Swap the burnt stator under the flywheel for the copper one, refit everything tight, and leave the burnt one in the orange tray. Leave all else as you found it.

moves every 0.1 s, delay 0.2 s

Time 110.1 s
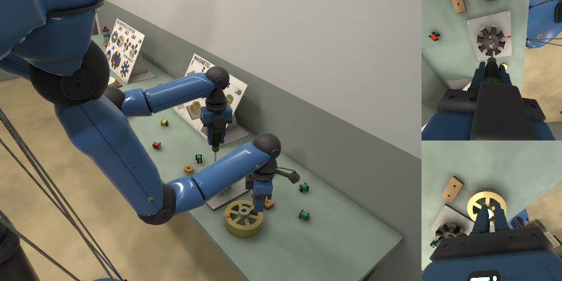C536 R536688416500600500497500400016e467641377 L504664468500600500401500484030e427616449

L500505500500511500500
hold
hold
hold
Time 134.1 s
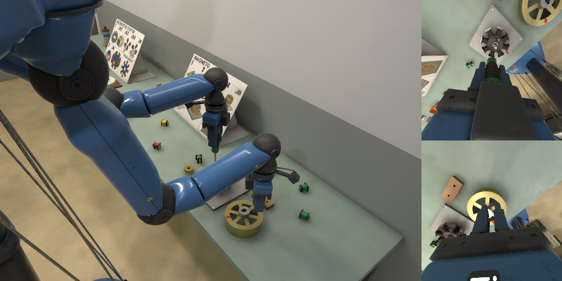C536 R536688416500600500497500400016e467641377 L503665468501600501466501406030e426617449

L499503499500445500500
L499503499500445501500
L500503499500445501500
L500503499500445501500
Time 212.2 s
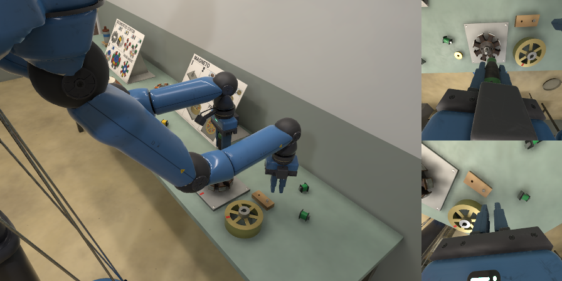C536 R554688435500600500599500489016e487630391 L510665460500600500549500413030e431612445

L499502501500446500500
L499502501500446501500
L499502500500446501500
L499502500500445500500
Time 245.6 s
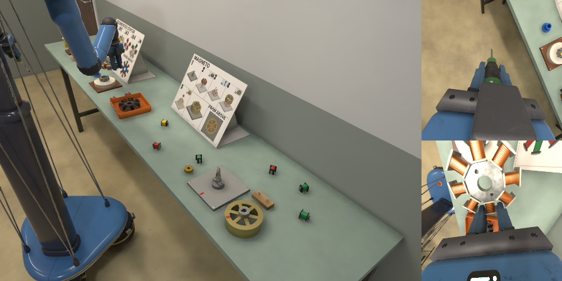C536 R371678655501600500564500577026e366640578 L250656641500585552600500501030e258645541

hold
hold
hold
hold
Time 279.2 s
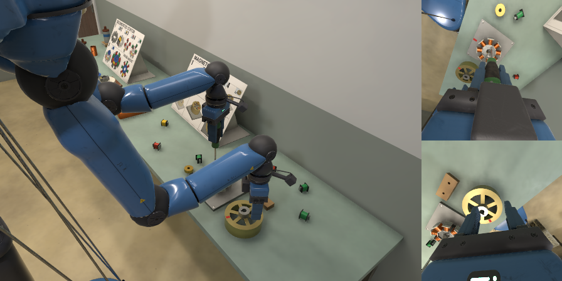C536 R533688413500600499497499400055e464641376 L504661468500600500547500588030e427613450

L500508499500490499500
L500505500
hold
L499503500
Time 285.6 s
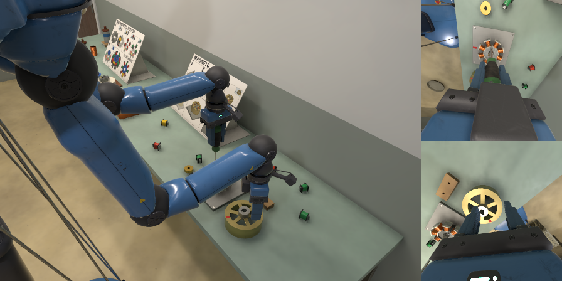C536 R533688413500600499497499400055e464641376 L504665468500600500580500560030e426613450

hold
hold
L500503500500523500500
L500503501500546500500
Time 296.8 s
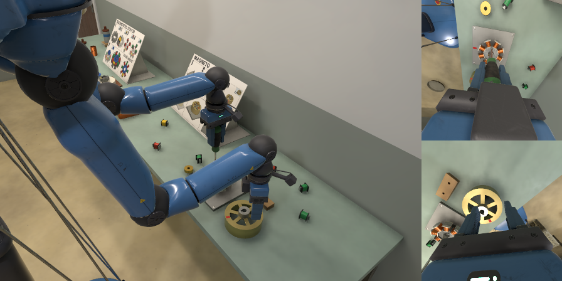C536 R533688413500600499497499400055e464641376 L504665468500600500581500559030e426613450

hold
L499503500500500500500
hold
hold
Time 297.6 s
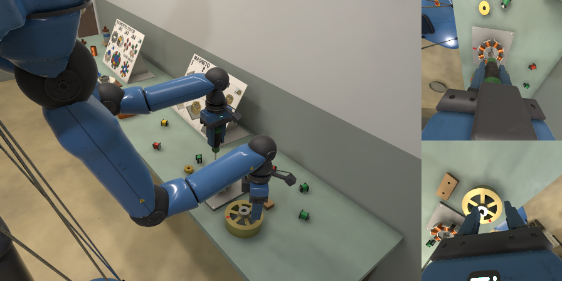C536 R533688413500600499497499400055e464641376 L504665468500600500589500545030e426613450

L500504500500555500500
L500504499501555500500
L500504499501555500500
L500504499500555500500
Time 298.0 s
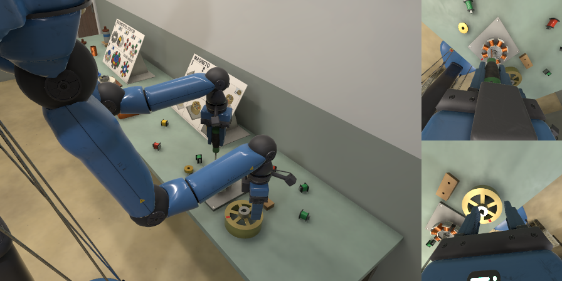C536 R533688413500600499497499400055e464641376 L504665468500600499594499466030e427613450

L500504499500555500500
L500504499500554500500
L500504499500555500500
L499504499500555500500
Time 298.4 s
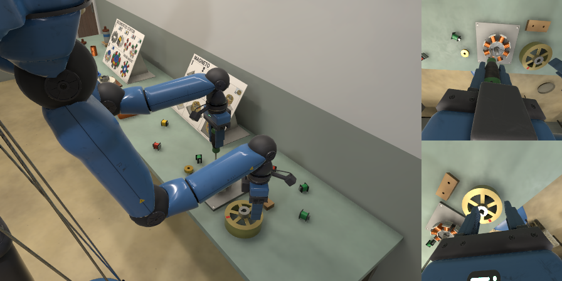C536 R533688413500600499497499400055e464641376 L504665468500600500539500408030e427613450

L499504499501555500500
L499504499501555500500
L499504500500555500500
L499504501500555500500
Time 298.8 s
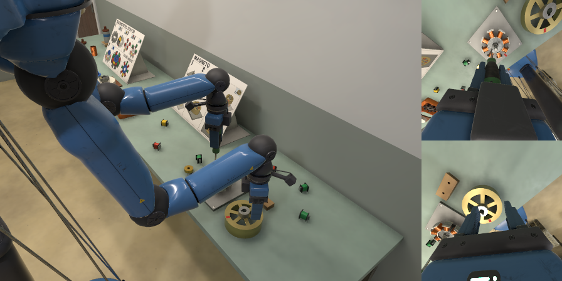C536 R533688413500600499497499400055e464641376 L504665467500600500459500409030e427613449

L499504501500555500500
L498504501500555500500
L498504501500554500500
L499504500500555500500
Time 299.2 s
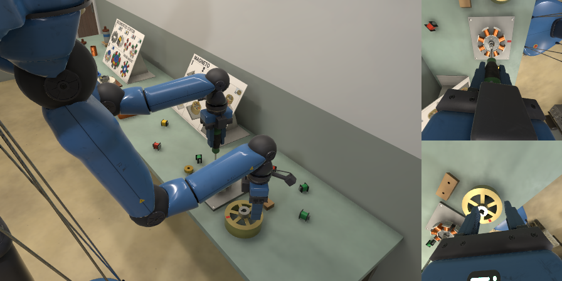C536 R533688413500600499497499400055e464641376 L504665467500600500405500468030e427613449

L499504500500555500500
L499504501500555499500
L499504501500555499500
L499503501500550500500
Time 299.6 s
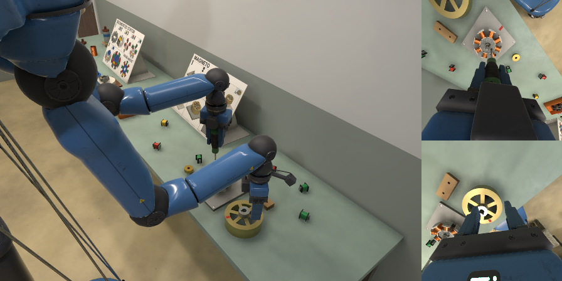C536 R533688413500600499497499400055e464641376 L504665467500600500412500547030e426613449

L500499501500524500500
L500496500500495500500
L500495499500472500500
L500496499500457500500
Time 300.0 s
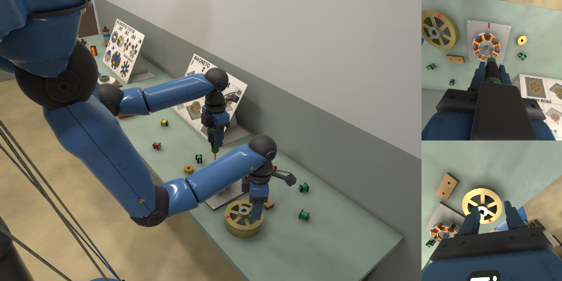C536 R533688413500600499497499400055e464641376 L503665468500600499445501583030e426614449

L499498499500451500500
L500499499500449500500
L501500499500449500500
L501499499500450500500
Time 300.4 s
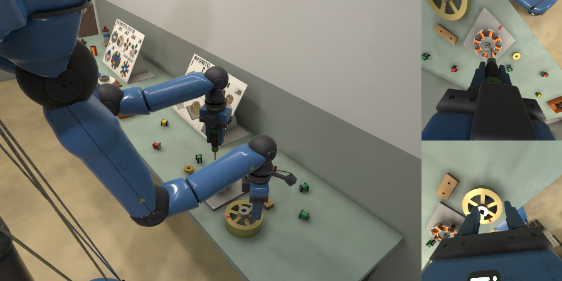C536 R533688413500600499497499400055e464641376 L503664467500600500406501533030e426614449

L501499499500450500500
L501500500500449501500
L501499500500449500500
L500499500500450500500
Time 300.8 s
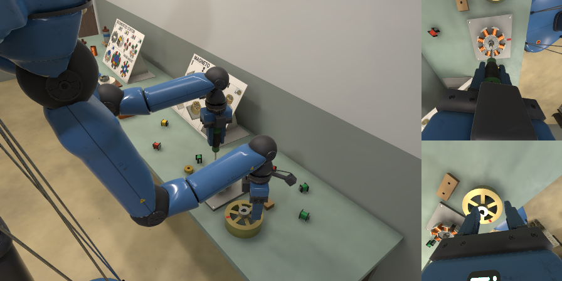C536 R533688413500600499497499400055e464641376 L504664467500600500410500457030e426614449

L500500500500450500500
L500500501500449500500
L500499501500449500500
L500499501499450500500
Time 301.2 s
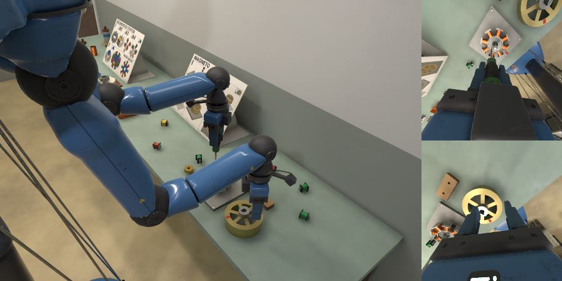C536 R533688413500600499497499400055e464641376 L504664467500600500465500406030e427613449

L500500501499450500500
L500500501500449500500
L500499500500450500500
L500499500500450500500
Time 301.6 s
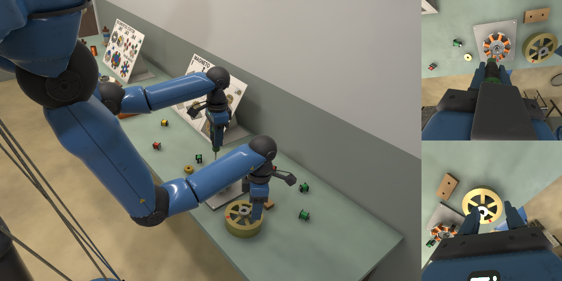C536 R533688413500600499497499400055e464641376 L504664468500600499541500409030e427613450

L499499501500449500500
L499499501500449500500
L499500500500450500500
L499500500500450500500
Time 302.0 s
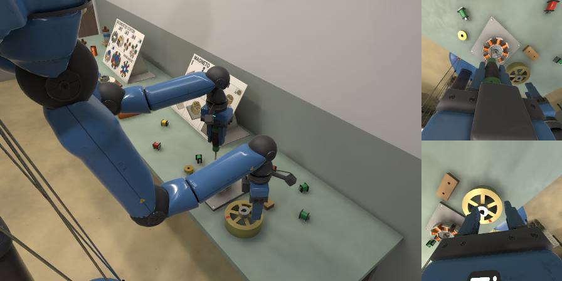C536 R533688413500600499497499400055e464641376 L504664468500600500593500463030e427613450

L499499500500450500500
L499500500500452500500
L499504500500463500500
L499507499500476500500
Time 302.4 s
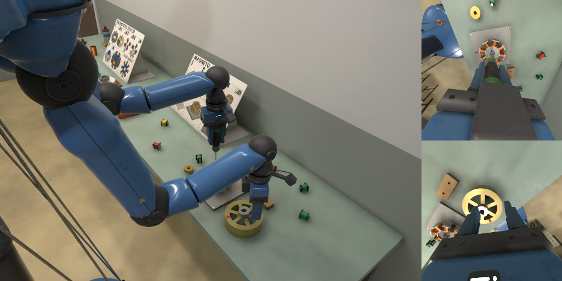C536 R533688413500600499497499400055e464641376 L504664468500600500593500538030e426613450

L499505499500488500500
hold
hold
hold
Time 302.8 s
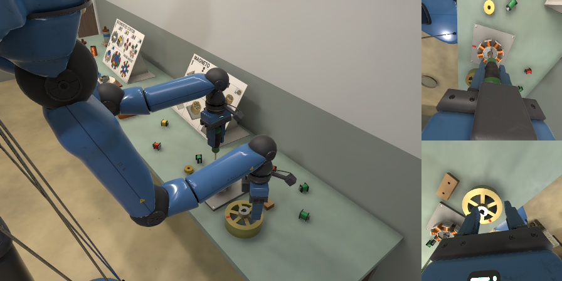C536 R533688413500600499497499400055e464641376 L504665468500600500576500564030e426614450

L500504500500523500500
L500504500500546500500
L500504500500554500500
L500504500500555500500
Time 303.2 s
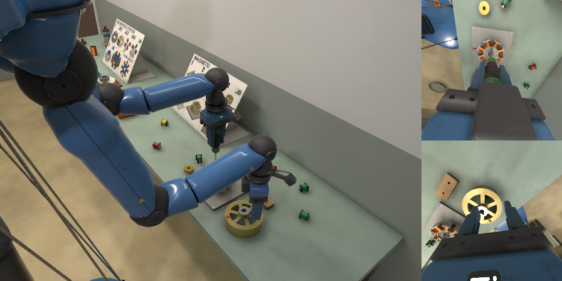C536 R533688413500600499497499400055e464641376 L504665468500600500589500545030e426614450

L501504500500555501500
L501504500500555501500
L500504500500555500500
L499504499500555500500
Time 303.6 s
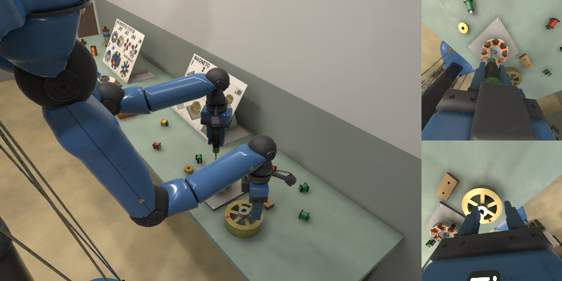C536 R533688413500600499497499400055e464641376 L504665468500600500594500466030e427613450

L499504499501555500500
L500504499501555500500
L500504500500555500500
L499504500500555500500
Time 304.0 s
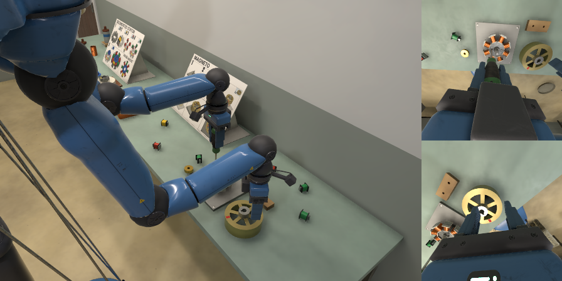C536 R533688413500600499497499400055e464641376 L504665467500600500539500408030e427613449

L499504500500554500500
L499504499501555500500
L499504500501555500500
L499504500500555500500
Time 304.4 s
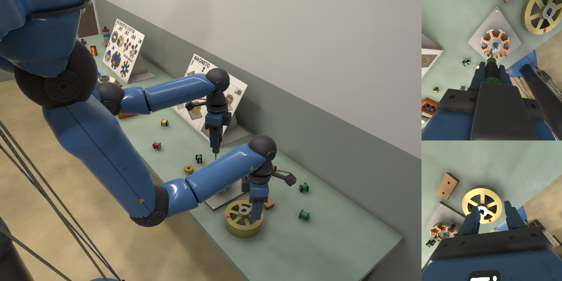C536 R533688413500600499497499400055e464641376 L504666467500600499460500408030e427613449

L499504501500555500500
L499504501500555500500
L498504501500555500500
L498504501500555499500
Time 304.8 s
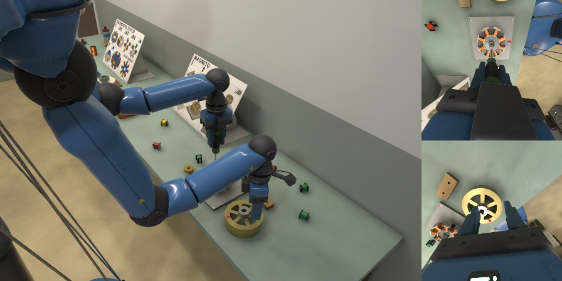C536 R533688413500600499497499400055e464641376 L504666467500600500405500468030e427613449

L498504501500555499500
L499504501500555500500
L499504501501555500500
L499503500500550500500
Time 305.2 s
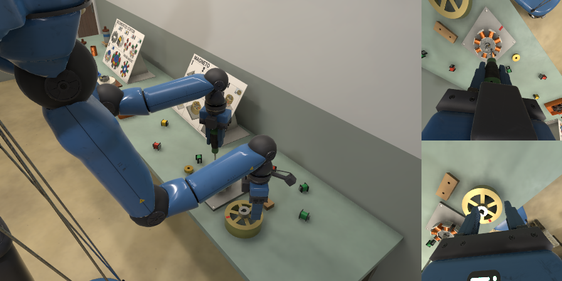C536 R533688413500600499497499400055e464641376 L503666467500600500412501547030e426614449

L500500500500524500500
L500496500500495500500
L500495500500472500500
L500496499500457500500
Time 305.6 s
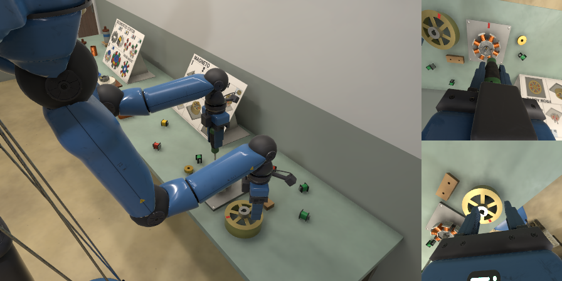C536 R533688413500600499497499400055e464641376 L503666467500600500445500583030e426614449

L500498498500451500500
L500499499500450500500
L501500499500449500500
L501500500500449500500
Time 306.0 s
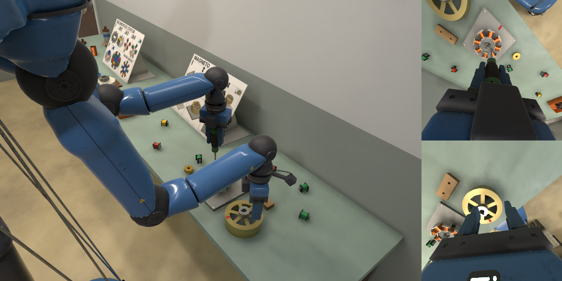C536 R533688413500600499497499400055e464641376 L503664467500600500406500533030e426614449

L501499500500449500500
L500499500500449500500
L500499499500450500500
L500500500500450500500
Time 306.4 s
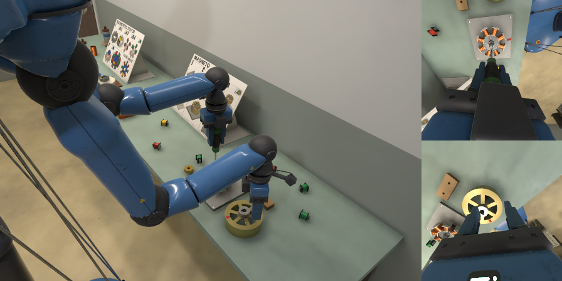C536 R533688413500600499497499400055e464641376 L504664467500600500410500457030e426614449

L501500500499450500500
L501499501499450500500
L500499501500449500500
L500500501500449500500
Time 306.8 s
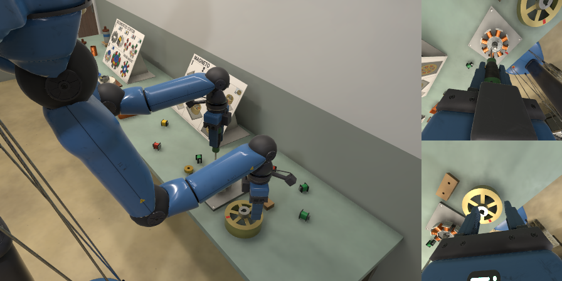C536 R533688413500600499497499400055e464641376 L504664467500600500465500406030e426613449

L500500501500450500500
L500499501500450500500
L500499501500449500500
L499499501500449500500
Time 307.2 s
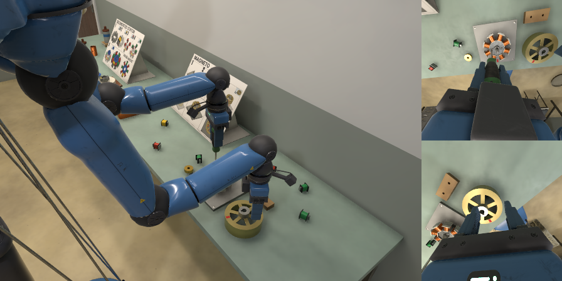C536 R533688413500600499497499400055e464641376 L504664468500600500549500413030e427613449

L499499501500450500500
L499500501500450500500
L499500500500449500500
L499499500500449500500
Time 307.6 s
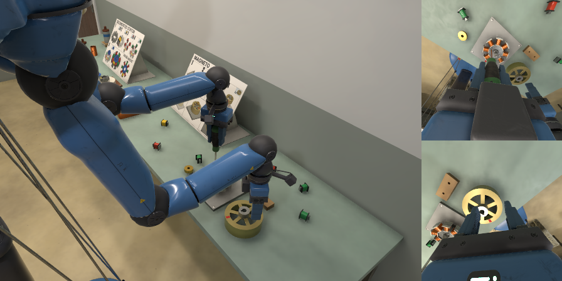C536 R533688413500600499497499400055e464641376 L504664468500600500593500463030e427613450

L499499500500450500500
L499500500500452500500
L499504499500463500500
L499507499500477499500
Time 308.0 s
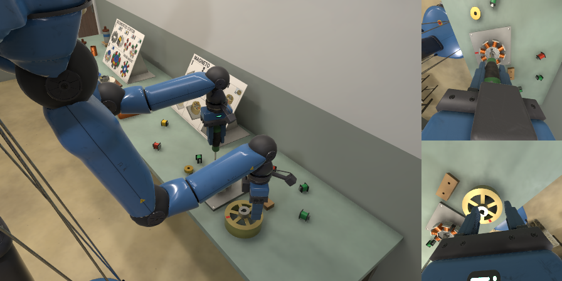C536 R533688413500600499497499400055e464641376 L504664468500600500593500538030e427613450

L499505499500489500500
hold
hold
L499504500500500500500
